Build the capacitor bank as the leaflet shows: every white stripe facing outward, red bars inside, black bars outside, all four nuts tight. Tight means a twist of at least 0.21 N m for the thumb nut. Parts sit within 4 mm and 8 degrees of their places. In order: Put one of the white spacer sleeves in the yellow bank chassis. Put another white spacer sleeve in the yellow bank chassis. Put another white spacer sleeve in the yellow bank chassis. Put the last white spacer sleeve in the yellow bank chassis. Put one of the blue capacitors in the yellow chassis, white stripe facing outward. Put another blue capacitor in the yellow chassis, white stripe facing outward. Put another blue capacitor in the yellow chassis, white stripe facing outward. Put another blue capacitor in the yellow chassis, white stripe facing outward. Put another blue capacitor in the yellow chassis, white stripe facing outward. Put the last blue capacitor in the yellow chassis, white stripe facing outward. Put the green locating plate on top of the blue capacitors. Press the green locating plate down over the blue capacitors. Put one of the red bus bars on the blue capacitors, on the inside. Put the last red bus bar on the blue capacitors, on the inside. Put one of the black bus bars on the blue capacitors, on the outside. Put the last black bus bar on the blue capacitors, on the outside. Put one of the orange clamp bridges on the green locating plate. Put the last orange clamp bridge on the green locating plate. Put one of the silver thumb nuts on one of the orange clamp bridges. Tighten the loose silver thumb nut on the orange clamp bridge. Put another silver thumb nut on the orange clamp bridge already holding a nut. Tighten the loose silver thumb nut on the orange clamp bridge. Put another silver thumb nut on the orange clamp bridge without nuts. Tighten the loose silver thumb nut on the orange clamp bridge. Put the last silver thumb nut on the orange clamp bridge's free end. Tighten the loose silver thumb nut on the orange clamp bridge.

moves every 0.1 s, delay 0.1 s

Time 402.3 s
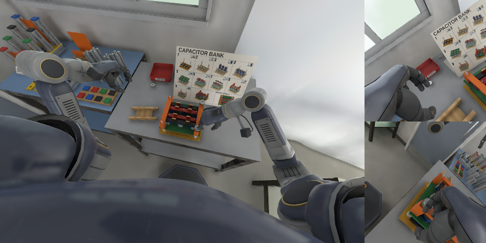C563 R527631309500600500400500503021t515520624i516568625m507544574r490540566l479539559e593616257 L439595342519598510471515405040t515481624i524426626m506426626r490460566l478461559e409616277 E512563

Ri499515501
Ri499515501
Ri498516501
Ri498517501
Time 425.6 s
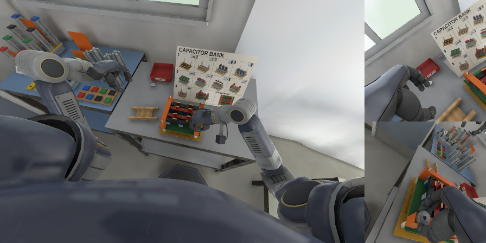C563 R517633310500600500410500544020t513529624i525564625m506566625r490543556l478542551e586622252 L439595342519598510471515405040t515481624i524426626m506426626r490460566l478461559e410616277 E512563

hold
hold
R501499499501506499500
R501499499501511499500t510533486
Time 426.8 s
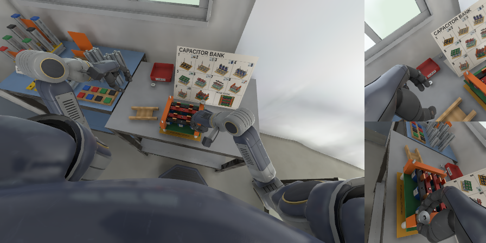C563 R518633310500600499429500570020t514530624i525563625m506566625r490543556l478542551e578626246 L439595342519598510471515405040t515481624i524426626m506426626r490460566l478461559e410616277 E512563

R502500500501507499500
R502499500500509500500t510533485i496483493m499483492
R502500500500509500500
hold
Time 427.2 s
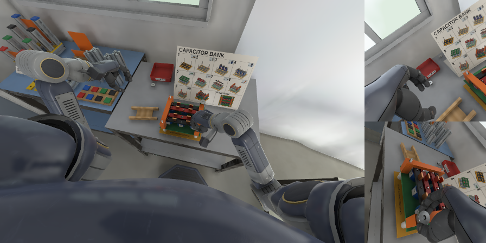C563 R518633310500600500436501577020t514529624i525563625m506566625r490543556l478542551e576627244 L439595342519598510471515405040t515481624i524426626m506426626r490460566l478461559e410616277 E512563

hold
hold
R502500500500502500500
R502500500500504500500
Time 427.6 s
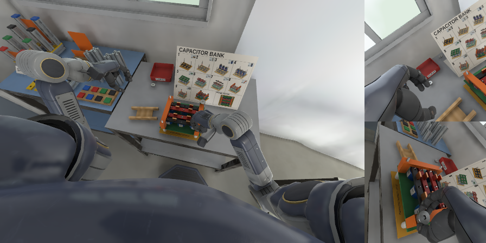C563 R518633310500600500438500579020t514529624i526563625m506566624r490543556l478542551e575627244 L439595342519598510471515405040t515481624i524426626m506426626r490460566l478461559e410616277 E512563

hold
Rt511533485
hold
hold
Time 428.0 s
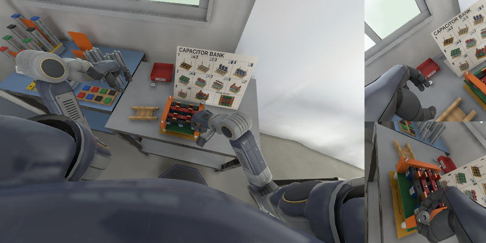C563 R518633310500600500440500580020t515529624i526563625m506566624r490543556l478542551e575628243 L439595343519598510471515405040t515481624i524426626m506426626r490460566l478461559e410616277 E512563

Lt500501500i500499500
Lt500507501i498491501m500509495
Lt500518501i496480501m499526477
Lt500526500i495477500m500527462
Lt500524498i494478497m502519459
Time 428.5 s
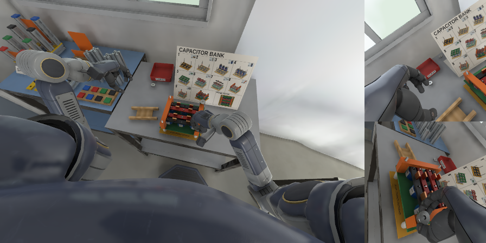C563 R518633310500600500440500580020t515529624i526563625m506566624r490543556l478542551e575628243 L439595343519598510471515405049t515492626i521411627m504445611r490460566l478461559e410616277 E512563

Rt512533485i495482493 Li495488496m501506475
Lm500502487
Lm500500494
hold
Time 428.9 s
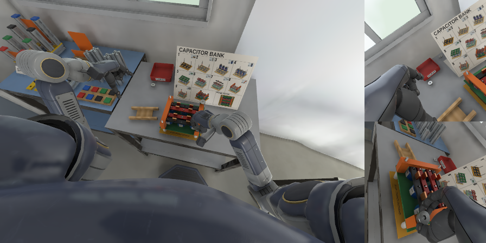C563 R518633310500600500440500580020t516529624i524564625m506565624r490543556l478542551e575628243 L439595343519598510471515405069t515511623i515398625m506456577r490460566l478461559e410616277 E512563

hold
R501500499500500500500
hold
hold
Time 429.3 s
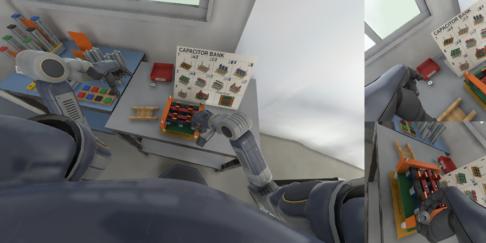C563 R517633310500600500439500579020t517529624i524564625m506565624r490543556l478542551e575627243 L439595342519598510471515405069t515512623i515399625m506456574r490460566l478461559e410616277 E512563

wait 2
R501500499500500500500
hold
Rt509533486i497482494
hold
Rt506523492i498488496m500489496 L501502501t501490501i500505500
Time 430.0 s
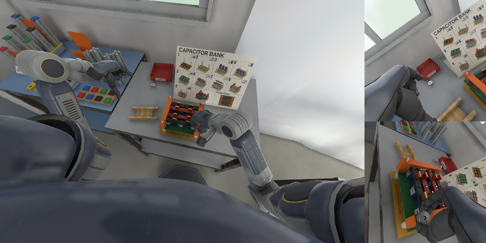C563 R517633310500600500439500579020t517529624i525564625m506565624r490543556l478542551e575627243 L439595342519598510471515405069t515512623i515399625m506456574r490460566l478461559e410616277 E512563

R501499499500502500500t501505499i499497499m500497499 L502509510500502501500t501484501i500511500
Rt500499500i499501500m500501500 L504518520499504502500t500486501
Rt500498500i499502500m500502500 L504528529499505503500t500488500
R502496500t501497500i499503500m500503500 L505535535499506504500t500487500i500508499
